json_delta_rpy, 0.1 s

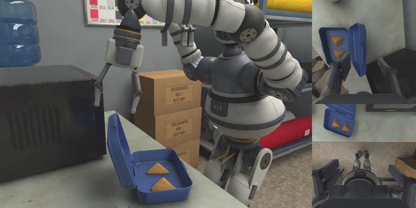R 280 -29 358, 0 0 -100, 0 -100 0, 120. L 553 116 231, 19 -7 -98, 92 -34 21, 74. Camera 744 643 380, -48 -83 -27, -86 50 0

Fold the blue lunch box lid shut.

{"left": {"position": {"x": 0.4, "y": -0.8, "z": -1.8}}}
